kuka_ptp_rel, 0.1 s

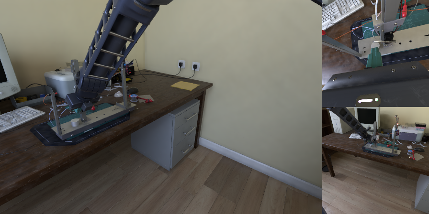R joints -53 53 -8 79 33 4 154, 823 672 131, 50 50 -71, 71 -71 0, 0. Camera 158 390 442, 90 -10 -42, -10 -100 2

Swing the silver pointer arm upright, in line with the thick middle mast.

PTP_REL {A1 -0.16, A2 -0.02, A3 -0.47, A4 -0.37, A5 0.60, A6 0.53, A7 -0.39}
